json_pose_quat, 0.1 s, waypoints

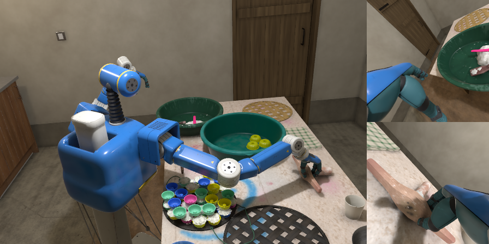R 425 -801 45, 0 0 -100, 63 -78 0, 17, tips 15 24 125, 21 56 125, 4 56 125. L 567 268 277, 0 0 -100, -100 0 0, 96, tips 15 12 123, 21 -106 124, 4 -106 125. Base. Camera -908 -1010 1007, 74 50 -45, 52 -85 -8
{"right": {"position": [0.425, -0.801, 0.045], "rotation": [0.001, 0.943, 0.334, -0.002], "gripper": 0.017, "thumb": [0.015, 0.024, 0.125], "index": [0.021, 0.056, 0.125], "middle": [0.004, 0.056, 0.125]}, "left": {"position": [0.567, 0.268, 0.277], "rotation": [0.000, 0.707, -0.707, -0.001], "gripper": 0.096, "thumb": [0.015, 0.012, 0.123], "index": [0.021, -0.106, 0.124], "middle": [0.004, -0.106, 0.125]}, "base": [0.000, 0.000, 0.000]}

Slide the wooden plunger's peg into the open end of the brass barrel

{"right": {"position": [0.425, -0.801, 0.044], "rotation": [0.008, 0.942, 0.335, 0.001], "gripper": 0.001, "thumb": [0.019, 0.061, 0.110], "index": [0.019, 0.033, 0.115], "middle": [0.005, 0.043, 0.119]}, "left": {"rotation": [0.000, 0.707, -0.707, 0.000]}}
